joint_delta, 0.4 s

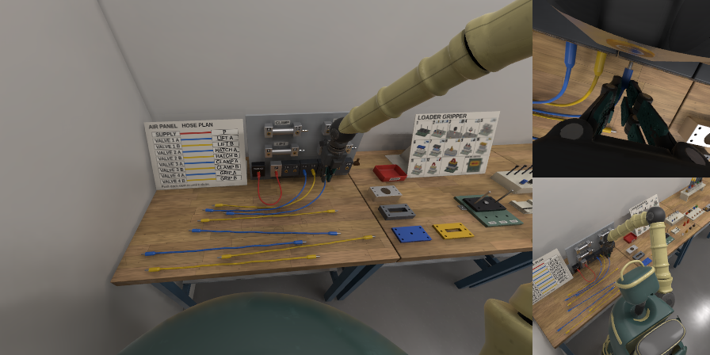R joints 140 17 17 110 -43 -35 28, 729 -194 85, 10 2 -99, 17 -99 0, 12. Torso joints 556. Head 6 43. Camera 133 7 609, 73 7 -68, 10 -100 0

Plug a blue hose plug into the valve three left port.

R497500503495501499496488 E499500
